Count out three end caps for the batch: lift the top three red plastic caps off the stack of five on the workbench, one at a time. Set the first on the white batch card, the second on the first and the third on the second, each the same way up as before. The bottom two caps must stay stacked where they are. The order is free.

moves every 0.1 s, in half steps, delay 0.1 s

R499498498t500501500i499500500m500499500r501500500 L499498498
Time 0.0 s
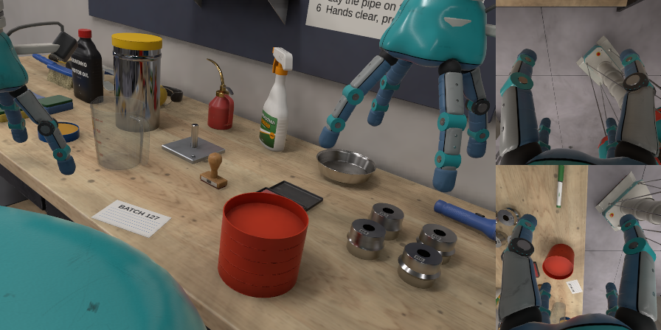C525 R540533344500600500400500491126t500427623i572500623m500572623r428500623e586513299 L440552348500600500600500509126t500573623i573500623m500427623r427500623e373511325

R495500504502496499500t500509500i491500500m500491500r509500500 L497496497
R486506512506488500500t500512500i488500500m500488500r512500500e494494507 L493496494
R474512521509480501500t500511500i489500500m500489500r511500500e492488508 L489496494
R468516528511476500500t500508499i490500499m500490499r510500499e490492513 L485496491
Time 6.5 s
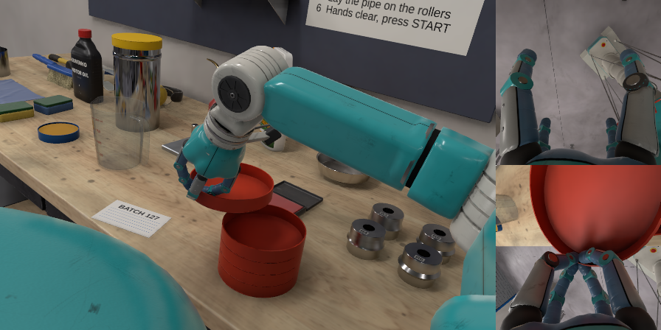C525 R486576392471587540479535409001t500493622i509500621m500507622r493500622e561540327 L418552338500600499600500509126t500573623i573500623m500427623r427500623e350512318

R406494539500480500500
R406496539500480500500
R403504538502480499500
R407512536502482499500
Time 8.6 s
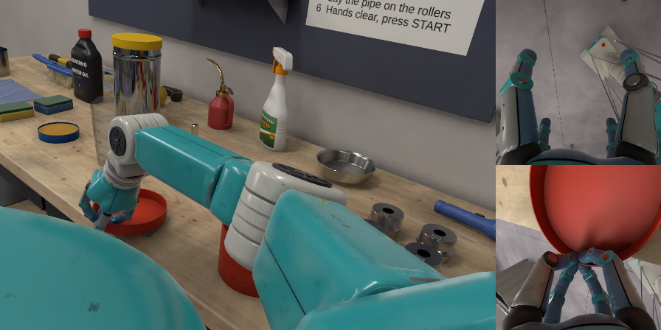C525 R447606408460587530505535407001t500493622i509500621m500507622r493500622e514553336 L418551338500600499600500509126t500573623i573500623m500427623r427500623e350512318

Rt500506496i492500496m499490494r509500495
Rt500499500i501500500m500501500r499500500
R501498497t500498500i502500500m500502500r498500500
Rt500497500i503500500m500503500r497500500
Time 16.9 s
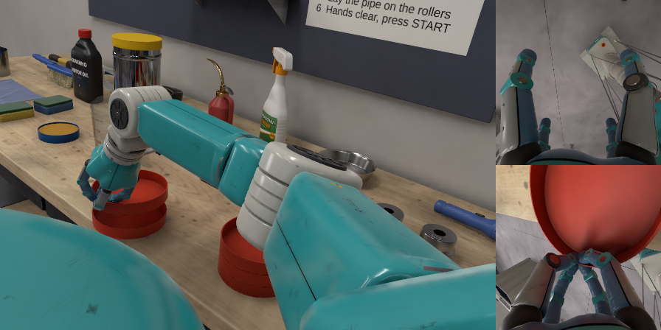C525 R447595408458586531504535407001t500494622i508500622m500508622r492500621e516549337 L418551338500600499600500509126t500573623i573500623m500427623r427500623e350512318

R501522497t501519486m502472477
R499512498501498502500t501515490i479500485m502478484r520500487
Rt500505497i492500496m501492496r507500496
Rt500499500i501500500m500501500r499500500
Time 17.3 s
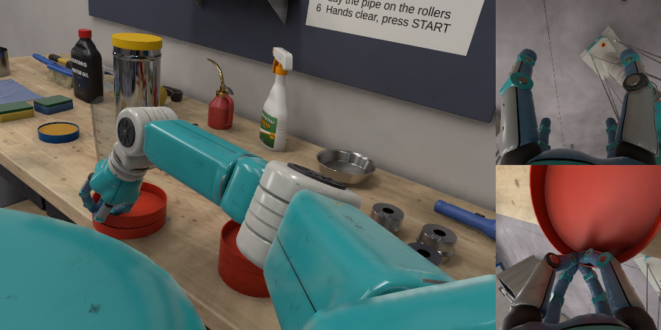C525 R447601408455584530503535406001t500494622i508500622m500508622r492500621e517553336 L418551338500600499600500509126t500573623i573500623m500427623r427500623e350512318

Rt500498500i502500500m500502500r498500500
Rt500497500i503500500m500503500r497500500
Rt500496500i503500500m500503500r496500500
Rt500488500i510500500m500510500r489500501
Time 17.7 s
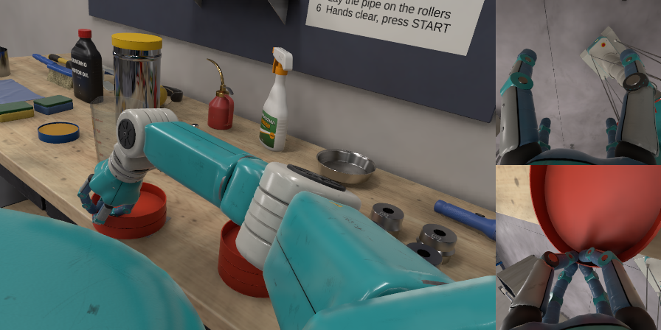C525 R447601408454584530503535407007t500491623i511500623m500511623r490500622e517553336 L418551338500600499600500509126t500573623i573500623m500427623r427500623e350512318

Rt500490500i511500500r489500501
Ri507500500m500506500r494500501
Rt500498500
hold
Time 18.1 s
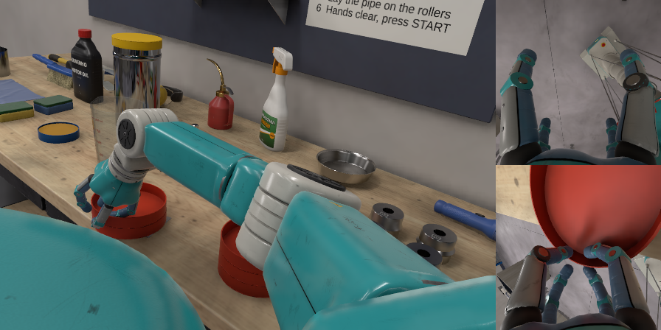C525 R447601408455584530503535407025t500481623i520500623m500519623r480500623e517553336 L418551338500600499600500509126t500573623i573500623m500427623r427500623e350512318

hold
R501474497
R501448497
R504424498
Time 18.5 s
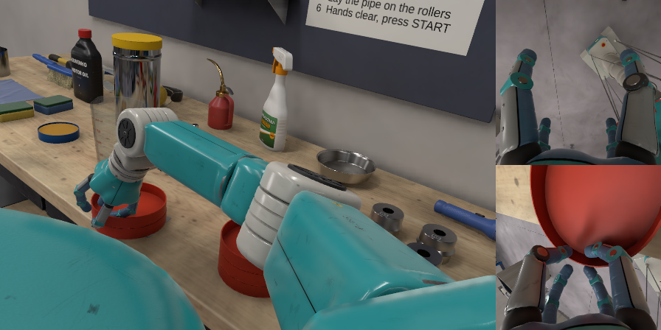C525 R447599408455584530503535406026t500480623i520500623m500520623r480500623e517552336 L418551338500600499600500509126t500573623i573500623m500427623r427500623e350512318

R515418494500502500500e528458510
R545432479499508498500
R578454464499514498500
R597478456499518498500
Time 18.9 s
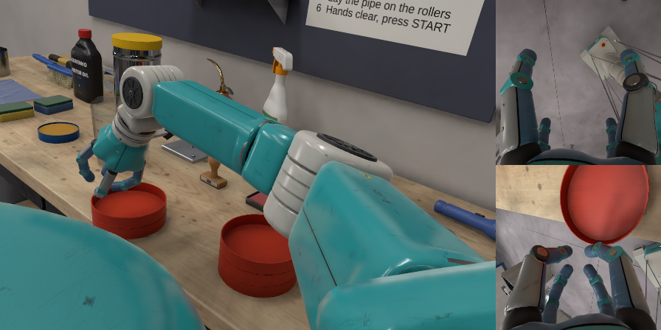C525 R452584406456584532501535407026t500480623i520500623m500520623r480500623e525545338 L417551338500600499600500509126t500573623i573500623m500427623r427500623e350512318

R600488454498520496500
R599494453500522496500
R599496453500524496500
R600498454498522496500
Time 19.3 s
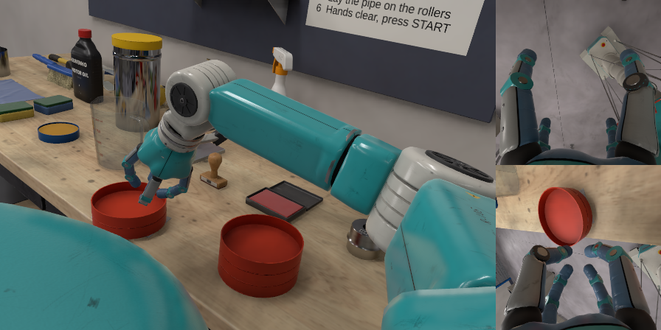C525 R473581397463585538487536407026t500480623i520500623m500520623r480500623e548545332 L418551338500600499600500509126t500573623i573500623m500427623r427500623e350512318

R598498455498520496500
R587500460498516496500
R574502465498512496500
R556504473
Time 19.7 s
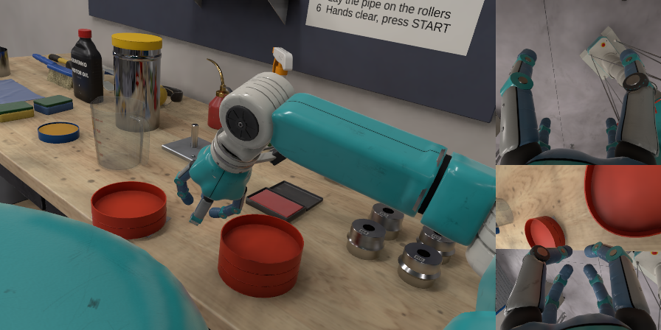C525 R494582387472586542474536410026t500480623i520500623m500520623r480500623e566544322 L418552338500600499600500509126t500573623i573500623m500427623r427500623e350512318

R542508481500502500500
R521506489
hold
R499496498
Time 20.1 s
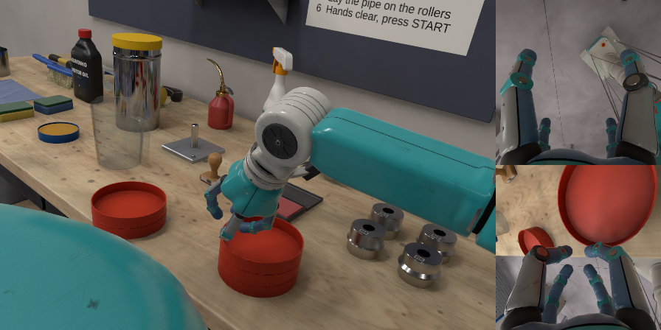C525 R503584383474586543472536411026t500480623i520500623m500520623r480500623e574543316 L418552338500600499600500509126t500573623i573500623m500427623r427500623e350512318

hold
R501498497
R502514499
R500530500
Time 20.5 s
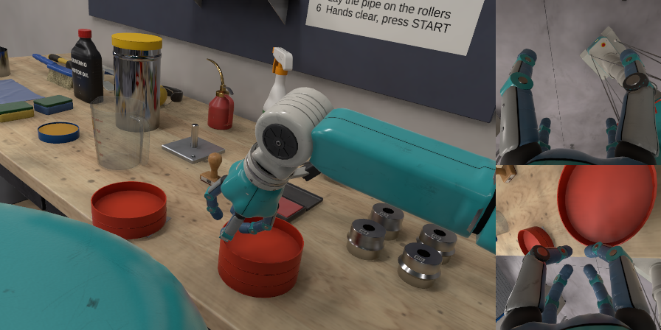C525 R503584383474586543472536411026t500480623i520500623m500520623r480500623e574543316 L418552338500600499600500509126t500573623i573500623m500427623r427500623e350512318

R499540498
R499540498498500501500
R500530500
R500518500t500504500i497500500m500496500r503500500
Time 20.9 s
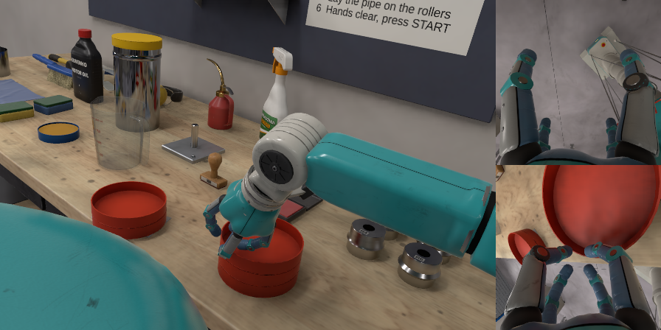C525 R503592383474587542472535411026t500480623i520500623m500520623r480500623e573547315 L418552338500600499600500509126t500573623i573500623m500427623r427500623e350512318

R499510498t500505500i496500500m500495500r504500500
R501504497r504500500
R501500497t500504500i496500500m500496500r504500500
Rt500501500i499500500m500499500r501500500
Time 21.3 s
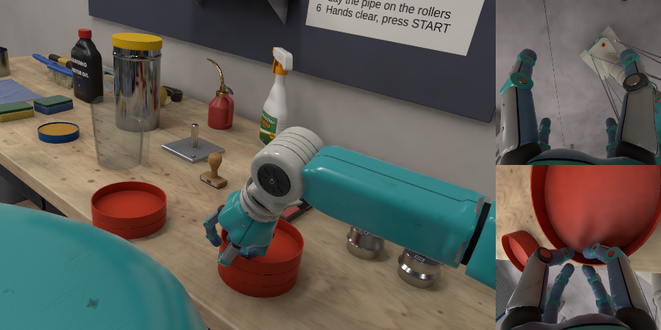C525 R503596384473587542472535411018t500484623i517500623m500516623r483500623e573549315 L418552338500600499600500509126t500573623i573500623m500427623r427500623e350512318

Rt500506497i491500496m500490496r509500496
Rt500503500i497500500m500497500r503500500
Rt500503501i497500501m500496501r503500501
Rt500502502i504500502m500503502r501500502
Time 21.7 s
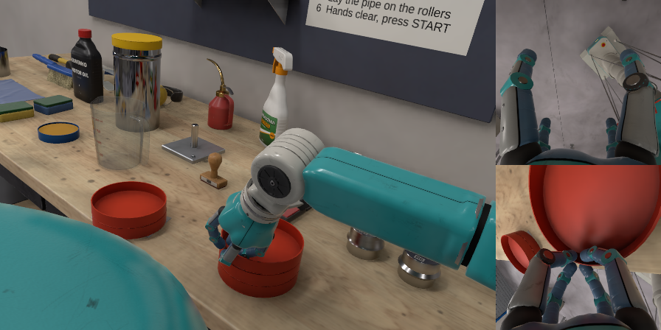C525 R503596384474587542472535411008t500489622i512500621m500510622r489500621e573549315 L418552338500600499600500509126t500573623i573500623m500427623r427500623e350512318

Rt500504501r504500501
Rt500505500r505500500
Rt500502499i499500500m500499499r502500499
Rt500509494i486500494m500485493r513500492
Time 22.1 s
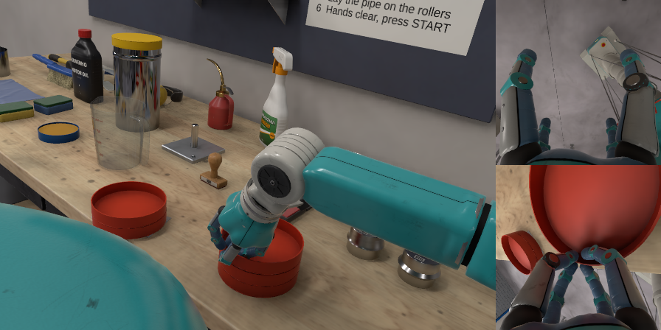C525 R503596384474587542472535411008t500491624i515500623m500513624r490500624e573549315 L418552338500600499600500509126t500573623i573500623m500427623r427500623e350512318

Rt500517488i475500485m500475484r524500483
Rt500521484i472500479m500471478r529500476
Rt500520485i476500481m500474479r528500477
Ri477500483r527500479
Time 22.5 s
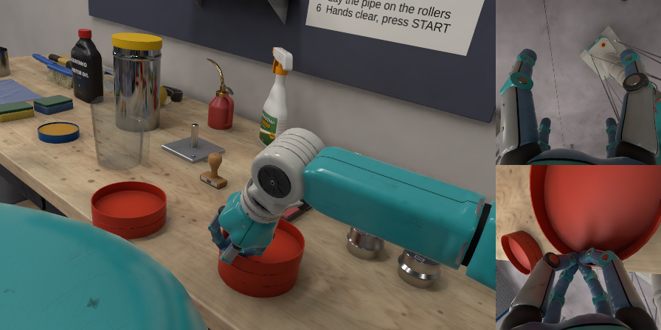C525 R504596384474587542472535411001t500494622i509500621m500508622r493500622e573549315 L418552338500600499600500509126t500573623i573500623m500427623r427500623e350512318

hold
hold
R497478499
R494458500
R483440507502498499500
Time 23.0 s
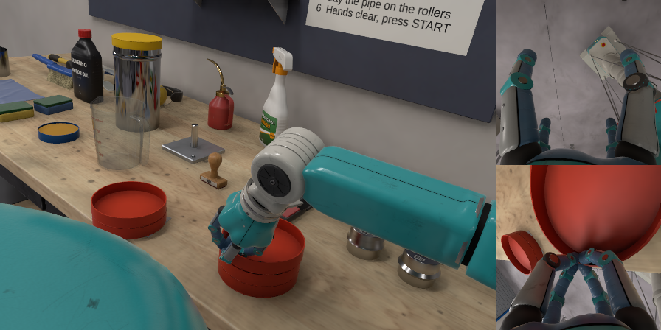C525 R503595384473587542472535410001t500494622i509500621m500508622r493500622e573549315 L418552338500600499600500509126t500573623i573500623m500427623r427500623e350512318

R469434513500494500500
R443442524499488498500
R421456535499484498500
R406476541500480500500
